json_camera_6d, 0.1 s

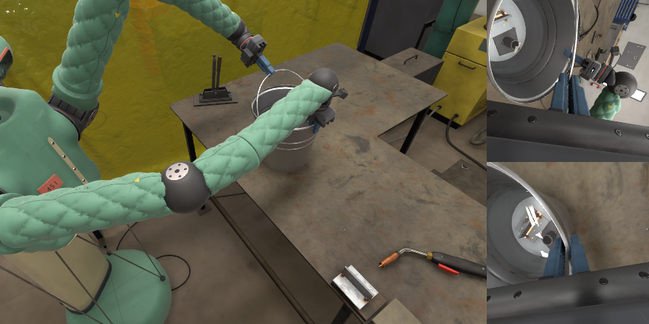R 246 -118 1044, 7 53 85, 57 68 -47, 11. L 97 -325 1075, 64 77 -4, 36 -35 -87, 4. Camera 1824, -2 -70 -72
{"right": {"position": [0.246, -0.118, 1.044], "rotation": [0.822, -0.513, 0.248, 0.565, 0.679, -0.469], "gripper": 0.011}, "left": {"position": [0.097, -0.325, 1.075], "rotation": [0.681, -0.539, 0.496, 0.357, -0.347, -0.867], "gripper": 0.004}}

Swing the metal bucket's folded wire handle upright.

{"right": {"position": [0.244, -0.121, 1.046], "rotation": [0.825, -0.510, 0.245, 0.559, 0.670, -0.489], "gripper": 0.000}, "left": {"position": [0.124, -0.320, 1.046], "rotation": [0.676, -0.537, 0.505, 0.429, -0.270, -0.862], "gripper": 0.000}}
